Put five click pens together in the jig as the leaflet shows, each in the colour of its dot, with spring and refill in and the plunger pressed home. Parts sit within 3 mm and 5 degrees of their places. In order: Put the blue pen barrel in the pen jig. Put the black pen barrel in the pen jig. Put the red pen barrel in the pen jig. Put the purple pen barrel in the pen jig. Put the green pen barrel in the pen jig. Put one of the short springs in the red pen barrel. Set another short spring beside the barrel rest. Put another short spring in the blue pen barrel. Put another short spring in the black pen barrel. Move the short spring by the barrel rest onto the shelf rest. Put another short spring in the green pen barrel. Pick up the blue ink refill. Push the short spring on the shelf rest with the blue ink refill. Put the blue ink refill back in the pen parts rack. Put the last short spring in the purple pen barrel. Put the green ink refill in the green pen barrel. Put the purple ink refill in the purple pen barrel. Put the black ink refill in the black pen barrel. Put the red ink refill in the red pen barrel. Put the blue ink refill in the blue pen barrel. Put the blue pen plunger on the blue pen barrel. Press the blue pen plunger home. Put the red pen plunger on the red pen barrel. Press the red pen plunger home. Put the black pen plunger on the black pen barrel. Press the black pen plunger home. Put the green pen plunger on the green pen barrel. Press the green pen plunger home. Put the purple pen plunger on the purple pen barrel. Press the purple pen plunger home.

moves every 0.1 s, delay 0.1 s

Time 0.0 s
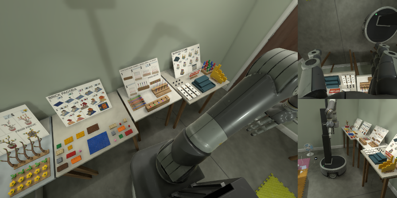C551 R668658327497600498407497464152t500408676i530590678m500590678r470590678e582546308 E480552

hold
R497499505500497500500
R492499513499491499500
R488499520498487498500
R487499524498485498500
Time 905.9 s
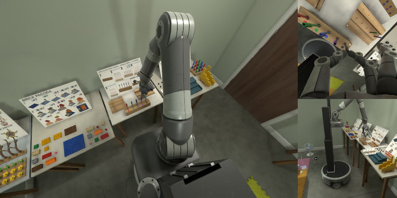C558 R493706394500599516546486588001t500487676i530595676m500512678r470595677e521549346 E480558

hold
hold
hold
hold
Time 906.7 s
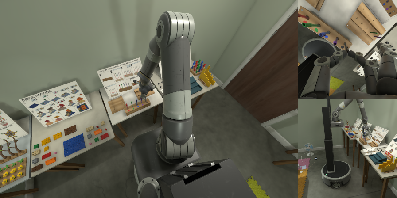C558 R493706394500599516546486588001t500487676i530595676m500512678r470595677e521549345 E480558

hold
R500501500
R500505500e500505500
R500507500e500507500
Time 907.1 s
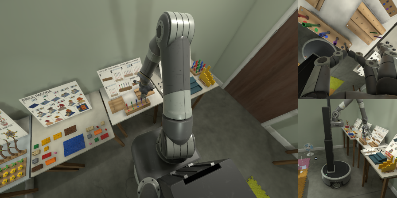C557 R493706394500599516546486588001t500487676i530595676m500512678r470595677e520549346 E480558

R500505500e500505500
Re500501500
hold
hold
R500500500t500504498m500493497
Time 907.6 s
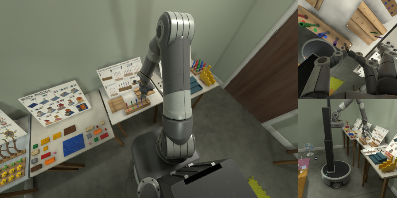C558 R493706394500599516546486588001t500488676i530595676m500512677r470595677e521549346 E480558

Rt500502499m500497499
Rt500499500m500501500
Rt500498500m500502500
Rt500497500m500503500
Rt500496500m500504500
Rt500495500i500502499r500502499
Ri500515492m500502500r500516491
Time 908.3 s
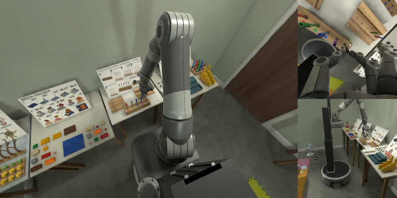C558 R493706394500599516546486588007t500485676i530595676m500515678r470595677e521549346 E480558

Ri500517491r500519489
Ri500516490r500519488
Ri500514490m500501500r500515489
Ri500511491r500512491
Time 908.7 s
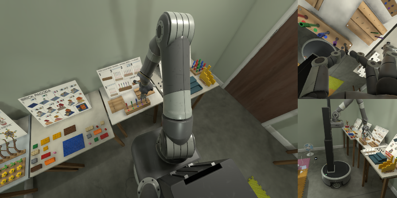C558 R493706394500599516546486588012t500481676i530611668m500517678r470612667e520549346 E480558

Ri500510492
Rr500504497
Rr500501499
hold
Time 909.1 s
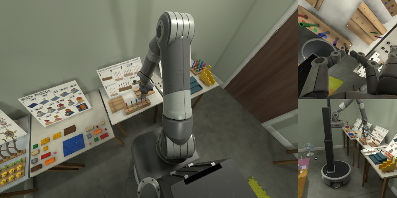C558 R493706394500599516546486588013t500481676i530623659m500518678r470624658e520549346 E480558

hold
Rr500502498
hold
hold
